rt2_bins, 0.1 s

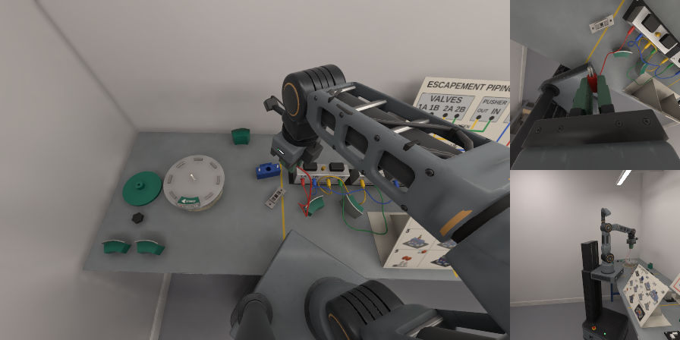R 242 276 349, -1 1 -100, 97 -23 -1, 12. Base. Head 35 60. Camera -6 205 734, 41 29 -87, 57 -82 0

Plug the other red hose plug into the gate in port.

0 146 117 136 128 128 115 255 128 128 128 128 128
